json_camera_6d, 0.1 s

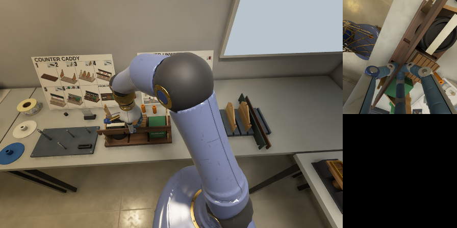R -168 63 712, -1 64 77, -7 -77 63, 2, tips 0 -12 146, 6 5 145, -5 5 146. Base. Camera 743, 0 -60 -80
{"arm": {"position": [-0.168, 0.063, 0.712], "rotation": [-0.998, 0.047, -0.046, -0.065, -0.770, 0.634], "gripper": 0.002, "thumb": [0.000, -0.012, 0.146], "index": [0.006, 0.005, 0.145], "middle": [-0.005, 0.005, 0.146]}, "base": [0.000, 0.000, 0.000]}

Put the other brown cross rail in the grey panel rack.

{"arm": {"position": [-0.158, 0.046, 0.692], "rotation": [-0.996, 0.068, -0.061, -0.091, -0.769, 0.633], "gripper": 0.002, "thumb": [0.000, 0.005, 0.137], "index": [-0.005, -0.007, 0.136], "middle": [0.008, -0.010, 0.134]}, "base": [0.000, 0.000, 0.000]}
